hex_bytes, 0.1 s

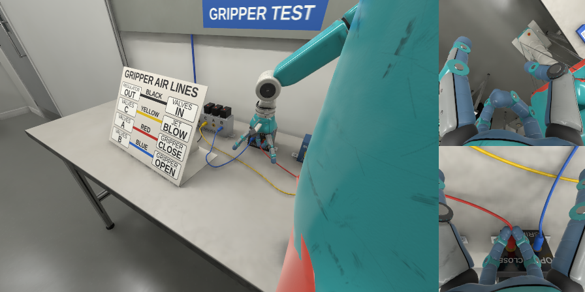R 145 362 515, 4 100 7, -24 -6 97, 89, tips 0 -95 109, 95 0 109, 0 7 123, -9 0 124. L -311 -187 57, 0 100 0, 54 0 84, 50, tips 0 32 123, 73 0 123, 0 -32 123, 17 0 79. Base. Head -57 35. Camera 412, 0 58 82, 100 0 0

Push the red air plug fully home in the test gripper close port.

7EF8108038008008006A68008008008008008008008008008108007F28008008008008008009BA800800800800800800800800800800800800800800800800800
